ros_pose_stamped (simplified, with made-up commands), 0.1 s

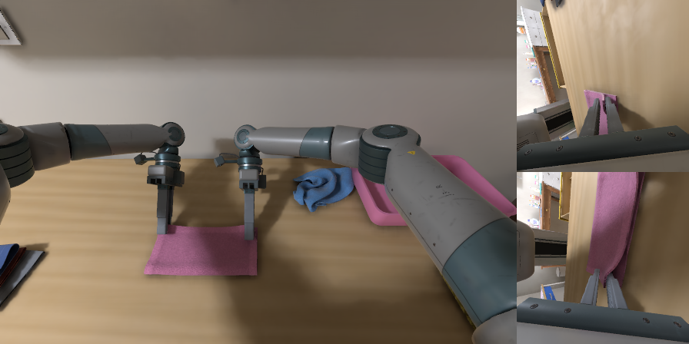R 473 25 786, -77 0 -64, 64 0 -77, 17. L 489 256 786, -77 -1 -64, 64 0 -77, 14. Base. Head 0 42. Camera 140 1 1313, 74 0 -67, 0 -100 0
right_pose: {position: {x: 0.4728, y: 0.0251, z: 0.7863}, orientation: {x: -0.641, y: -0.640, z: 0.300, w: 0.300}}
right_gripper: {position: 0.0166}
left_pose: {position: {x: 0.4889, y: 0.2556, z: 0.7856}, orientation: {x: -0.641, y: -0.641, z: 0.301, w: 0.297}}
left_gripper: {position: 0.0137}
base: {forward: 0.0000, left: 0.0000, turn_left: 0.000}
head: {pan: 0.001, tilt: 0.733}

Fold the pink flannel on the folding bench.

right_pose: {position: {x: 0.4709, y: 0.0249, z: 0.7881}, orientation: {x: -0.641, y: -0.639, z: 0.300, w: 0.300}}
right_gripper: {position: 0.0134}
left_pose: {position: {x: 0.4871, y: 0.2554, z: 0.7885}, orientation: {x: -0.640, y: -0.641, z: 0.301, w: 0.298}}
left_gripper: {position: 0.0182}
base: {forward: 0.0002, left: 0.0000, turn_left: 0.000}
